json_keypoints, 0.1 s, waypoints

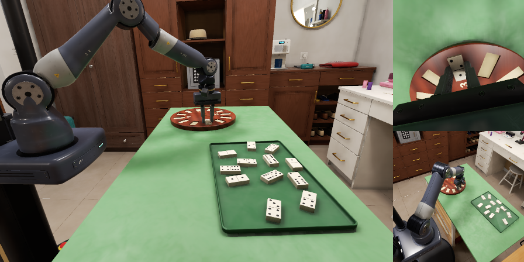R 552 311 37, 0 1 -100, -97 -23 0, 26. Base. Camera 583 -564 316, -9 93 -35, 100 8 -4
{"arm": {"points": [552.0, 310.0, 156.6, 574.4, 316.3, 36.6, 529.5, 305.7, 36.6]}, "base": [0.0, 0.0, 0.000]}

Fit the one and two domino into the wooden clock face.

{"arm": {"points": [551.6, 309.7, 155.7, 570.5, 314.8, 35.6, 532.1, 305.7, 35.7]}, "base": [-0.1, -0.1, 0.000]}
